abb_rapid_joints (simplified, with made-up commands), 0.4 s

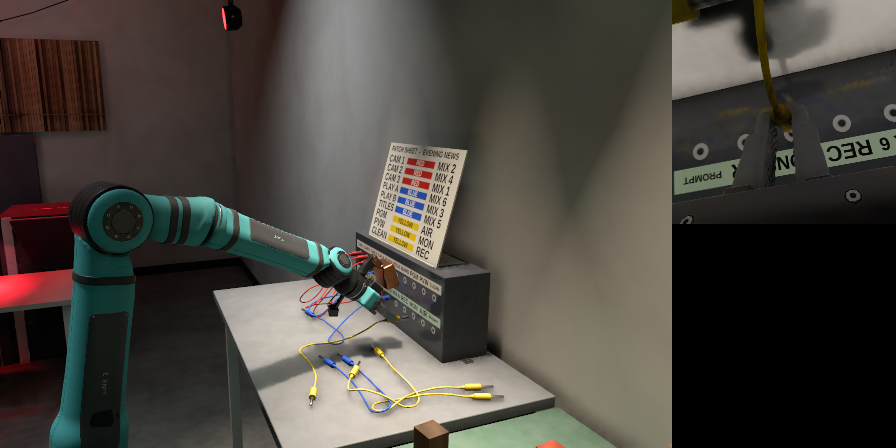R joints -32 4 111 -38 24 51, 730 356 78, 71 15 -69, -20 98 1, 13. Camera 390 -941 604, 15 97 -20, 99 -15 -1
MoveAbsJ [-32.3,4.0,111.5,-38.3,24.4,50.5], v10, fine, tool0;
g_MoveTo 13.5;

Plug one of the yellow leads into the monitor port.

MoveAbsJ [-32.1,4.7,110.8,-38.9,24.0,50.9], v10, fine, tool0;
g_MoveTo 0.0;
